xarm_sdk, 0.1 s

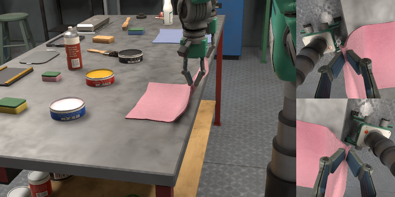R 325 -115 134, 0 0 -100, -100 -1 0, 5. L 323 169 135, 1 0 -100, 100 1 1, 5. Base. Camera 160 1193 533, 26 -88 -40, -96 -27 -5
right.set_servo_cartesian([324.6, -114.6, 134.3, -179.9, 0.0, -89.6])
right.set_gripper_position(34)
left.set_servo_cartesian([323.2, 168.7, 134.7, 179.7, -0.1, 90.5])
left.set_gripper_position(33)
base.move(0.0, 0.0, 0.0)

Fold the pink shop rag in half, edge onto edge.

right.set_servo_cartesian([371.7, -115.5, 131.8, -180.1, 0.1, -89.2])
right.set_gripper_position(0)
left.set_servo_cartesian([367.2, 167.6, 131.2, 179.9, -0.2, 90.9])
left.set_gripper_position(0)
base.move(-0.1, 0.0, 0.0)
